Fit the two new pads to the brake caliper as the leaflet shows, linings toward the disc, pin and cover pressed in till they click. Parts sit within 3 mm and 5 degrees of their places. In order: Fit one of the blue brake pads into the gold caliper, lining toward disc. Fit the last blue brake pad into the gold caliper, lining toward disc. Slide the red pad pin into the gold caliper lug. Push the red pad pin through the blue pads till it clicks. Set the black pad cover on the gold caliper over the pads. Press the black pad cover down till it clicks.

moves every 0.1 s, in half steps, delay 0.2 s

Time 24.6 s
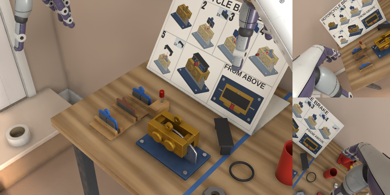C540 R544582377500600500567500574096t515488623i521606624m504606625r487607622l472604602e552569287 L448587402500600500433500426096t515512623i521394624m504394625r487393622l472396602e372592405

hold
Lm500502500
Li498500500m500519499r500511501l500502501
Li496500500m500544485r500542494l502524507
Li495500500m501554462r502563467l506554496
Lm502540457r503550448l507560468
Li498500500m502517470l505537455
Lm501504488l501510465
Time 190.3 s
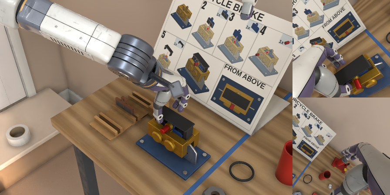C540 R544559377500600500567500574096t515488623i521606624m504606625r487607622l472604602e552546287 L510642403497600501429499430047t515484624i524423625m506422625r490460566l479461559e417567407

L501488502498498497500
L502488499
L502490496
L501492494499500498500
L501494494
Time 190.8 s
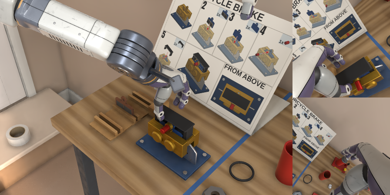C540 R544559377500600500567500574096t515488623i521606624m504606625r487607622l472604602e552546287 L510639403499600500430499429047t515484624i524423625m506422625r490460566l479461559e416566407

hold
hold
hold
Lt500495500i500505500m500505500
L501502497
L504502495t500495500i500505500m500505500
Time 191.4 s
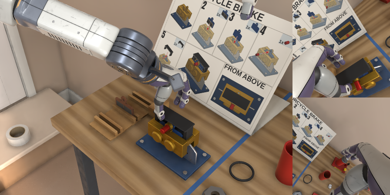C540 R544559377500600500567500574096t515488623i521606624m504606625r487607622l472604602e552546287 L511638402500600499430499429047t515484624i524423625m506422625r490460566l479461559e416566407

L506502494t500496500i500504500m500505500
L507500493t500496500i500504500m500505500
L506502494t500496500i500504500m500505500
L505504497t500496500i500504500m500505500
Lt500496500i500504500m500505500
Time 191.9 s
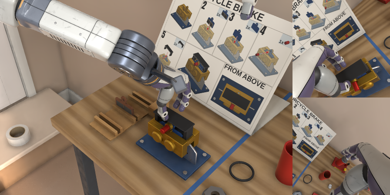C540 R544559377500600500567500574096t515488623i521606624m504606625r487607622l472604602e552546287 L512638401500600499430499429031t515477624i524431625m506431625r490460566l479461559e417566407

L501504502t500496500i500504500m500505500
L500506500t500496500i500504500m500505500
L500506500t500496500i500504500m500505500
L499506498t499496500i500505500m500505500
Lt499496500i500505500m500505500
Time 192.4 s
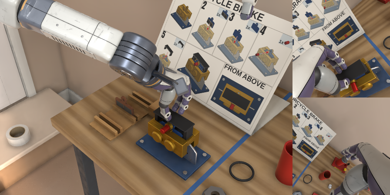C540 R544559377500600500567500574096t515488623i521606624m504606625r487607622l472604602e552546287 L512639401500600500430499429018t516471624i524437625m506439625r490460566l479461559e418567407

L499504498t500495500i500505500m500505500
L500504500t500495500i500505500m500505500
L500506500t500495500i500505500m500505500
L500506500t500495500i500505500
Lt500494500i500504500
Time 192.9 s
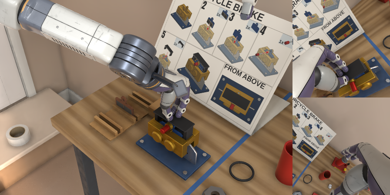C540 R544559377500600500567500574096t515488623i521606624m504606625r487607622l472604602e552546287 L512640401500600500430499429005t515465624i524444625m506446625r490460566l479461559e418568407

L498506501t500494500
L499508503t501486495i498507498m500506497r500500499l500500499
L499510503t503475489i496512495m499511494r500500497l500500497
Lt503471486i496513494m499513493
L501512504t504470485i496514493m499513492r500500497l501500498
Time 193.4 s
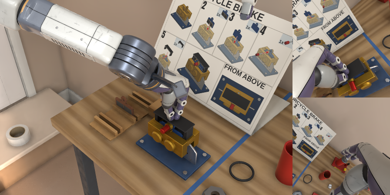C540 R543559377500600500567500574096t515488623i521606624m504606625r487607622l472604602e552546287 L512641401500600499430499429000t515458624i523450625m506451625r490460565l479461559e418568407

L498512504500498500500t505469483i497516492m500513492r500500497l501499498
Lt505471484i496513493l501499498
L501514504t504474486i495511494m500511493r500500497l500500498
Lt505473485i496514493m500512492l500500498
L497516507t506472484m500513492r500499497l500500498
